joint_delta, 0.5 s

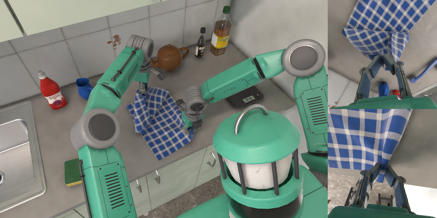R joints 130 10 47 107 126 52 -112, 443 -81 44, 1 0 -100, 2 -100 0, 7. L joints 117 1 63 52 -54 -87 -80, 623 50 182, 3 0 -100, -83 56 -2, 5. Torso joints 298. Base. Camera 12 226 884, 55 -24 -80, -40 -92 0

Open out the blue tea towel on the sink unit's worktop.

R510504507497513514492499 L500500500500500501500495 B500500500
